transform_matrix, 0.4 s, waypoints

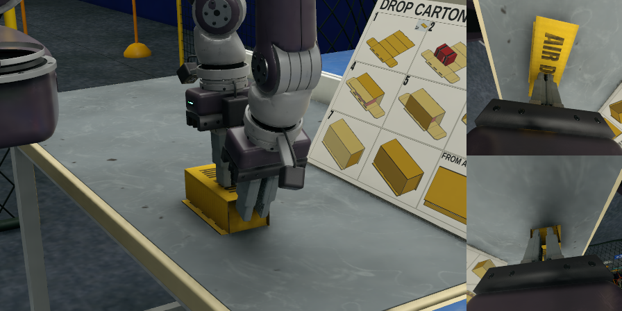R 379 -141 41, 2 43 -90, -100 5 0, 14. L 381 -71 62, 0 -4 -100, 100 -6 0, 5. Base. Camera -74 -965 416, 44 84 -31, 88 -47 -3
right matrix: -0.044 -0.999 0.020 0.379 -0.904 0.048 0.426 -0.141 -0.426 0.001 -0.905 0.041; gripper: 0.014
left matrix: 0.056 0.998 -0.002 0.381 0.998 -0.056 -0.038 -0.071 -0.038 0.000 -0.999 0.062; gripper: 0.005
base: 0.000 0.000 0.000

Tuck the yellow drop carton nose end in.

right matrix: -0.042 -0.999 0.021 0.378 -0.902 0.047 0.428 -0.154 -0.429 -0.001 -0.903 0.045; gripper: 0.017
left matrix: 0.054 0.999 -0.002 0.379 0.997 -0.054 -0.056 -0.053 -0.056 0.001 -0.998 0.077; gripper: 0.014
